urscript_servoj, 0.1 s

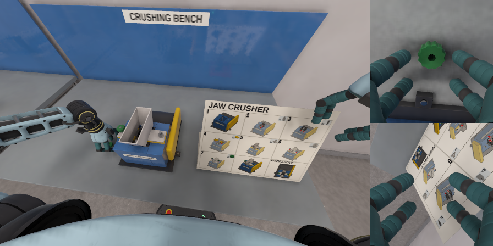R joints 144 81 -109 121 116 -115 15, 331 -332 314, 0 -1 -100, 87 49 0, 36, tips 19 -26 131, 19 26 131, -19 26 131, -19 -26 131. L joints -46 98 24 118 -96 68 37, 373 376 21, 0 0 -100, 100 7 0, 43, tips 19 30 131, 19 -29 131, -19 -30 131, -19 30 131. Torso joints 637. Camera 127 7 550, 60 5 -80, 9 -100 0
servoj([2.5112, 1.4121, -1.8978, 2.1143, 2.0215, -2.0069, 0.2594]) # right
rq_move(172) # right
set_thumb([0.019, -0.026, 0.131]) # right
set_index([0.019, 0.026, 0.131]) # right
set_middle([-0.019, 0.026, 0.131]) # right
set_ring([-0.019, -0.026, 0.131]) # right
servoj([-0.8091, 1.7057, 0.4203, 2.0526, -1.6731, 1.1819, 0.6512]) # left
rq_move(157) # left
set_thumb([0.019, 0.030, 0.131]) # left
set_index([0.019, -0.029, 0.131]) # left
set_middle([-0.019, -0.030, 0.131]) # left
set_ring([-0.019, 0.030, 0.131]) # left
set_torso([0.637])

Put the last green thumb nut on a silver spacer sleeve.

rq_move(171) # right
set_thumb([0.019, -0.026, 0.132]) # right
servoj([-0.8192, 1.7132, 0.4163, 2.0491, -1.6755, 1.1652, 0.6536]) # left
rq_move(156) # left
set_middle([-0.019, -0.031, 0.131]) # left
set_ring([-0.019, 0.029, 0.131]) # left
